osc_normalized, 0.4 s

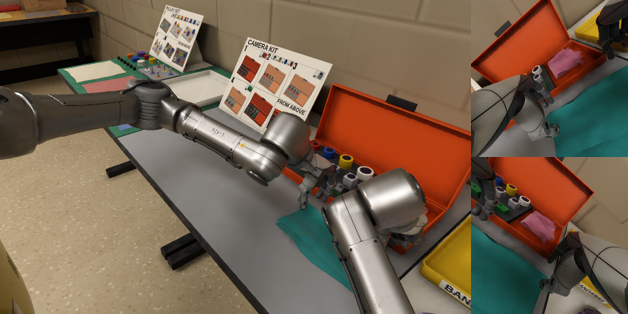R 734 -105 57, 0 0 -100, 100 8 0, 23, tips 14 24 134, 17 79 136, 6 47 81, -10 44 71. L 709 80 60, -3 0 -100, -100 -7 3, 44, tips 14 -20 134, 25 -81 135, 7 -81 135, -11 -44 71. Base. Camera 227 -313 585, 45 70 -56, 84 -55 0

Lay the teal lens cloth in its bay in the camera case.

[0.000, 0.000, 0.000, 0.000, 0.000, 0.000, -0.97, -0.032, -0.188, -0.012, 0.049, 0.183, -0.012, 0.001, 0.376, 0.307, 0.000, 0.000, 0.000, 0.000, 0.000, 0.000, 0.000, 0.000, 0.000, 0.15, 0.000, 0.000, 0.000, 0.000, 0.000, 0.000, 0.000, 0.000, 0.000, 0.000, 0.000, 0.000, 0.000, 0.000, 0.000]
